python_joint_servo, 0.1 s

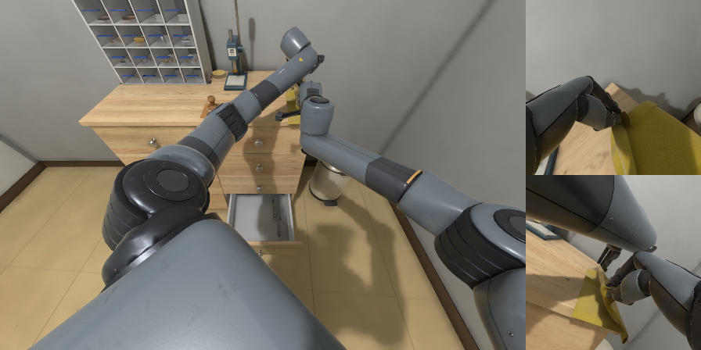R joints 88 -1 -83 62 7 -41 91, 607 363 840, 49 39 -78, 63 47 62, 0, tips 16 40 124, 24 52 125, 6 53 125, -12 46 121. L joints 55 49 -23 57 27 -61 39, 780 507 831, 23 10 -97, -83 -50 -25, 0, tips 16 -38 124, 24 -52 125, 6 -51 125, -13 -48 121. Torso joints 414. Camera 104 54 1163, 44 44 -78, 71 -71 0
right.servo_j([1.529, -0.012, -1.448, 1.090, 0.119, -0.720, 1.591])
right.gripper.move(0.000)
right.move_thumb(0.016, 0.040, 0.124)
right.move_index(0.024, 0.052, 0.125)
right.move_middle(0.006, 0.053, 0.125)
right.move_ring(-0.012, 0.046, 0.121)
left.servo_j([0.961, 0.854, -0.399, 0.987, 0.467, -1.073, 0.683])
left.gripper.move(0.000)
left.move_thumb(0.016, -0.038, 0.124)
left.move_index(0.024, -0.052, 0.125)
left.move_middle(0.006, -0.051, 0.125)
left.move_ring(-0.013, -0.048, 0.121)
torso.move(0.414)

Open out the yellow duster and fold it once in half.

right.servo_j([1.538, 0.014, -1.410, 1.118, 0.119, -0.690, 1.607])
right.gripper.move(0.001)
right.move_thumb(0.018, 0.055, 0.119)
right.move_index(0.023, 0.043, 0.122)
right.move_middle(0.006, 0.047, 0.123)
right.move_ring(-0.013, 0.047, 0.121)
left.servo_j([0.962, 0.870, -0.357, 1.010, 0.484, -1.101, 0.756])
left.move_thumb(0.018, -0.050, 0.120)
left.move_index(0.023, -0.045, 0.123)
left.move_middle(0.006, -0.048, 0.123)
left.move_ring(-0.013, -0.047, 0.121)
